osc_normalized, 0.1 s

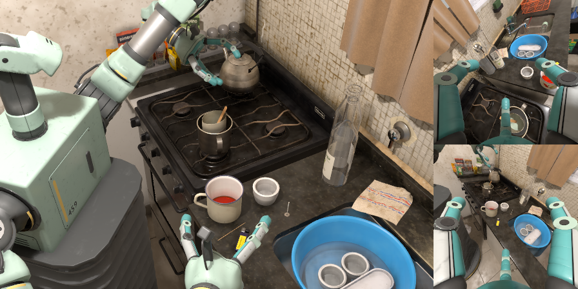R 461 -88 379, -6 94 -33, 95 -5 -31, 142, tips 0 -82 147, 71 41 147, -71 41 147. L 286 476 345, 88 -19 -44, -13 -98 16, 105, tips 0 64 147, 51 -30 147, -51 -30 147. Camera 591 -574 1072, -22 71 -67, 96 29 0

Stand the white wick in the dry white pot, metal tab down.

[0.002, -0.002, 0.000, 0.000, 0.000, 0.000, -1.00, 0.000, 0.000, 0.000, 0.000, 0.000, 0.000, 0.000, 0.000, 0.000, 0.074, -0.050, -0.068, 0.068, 0.031, -0.081, -0.23, 0.000, -0.019, 0.000, -0.021, 0.011, 0.000, 0.021, 0.011, 0.000]
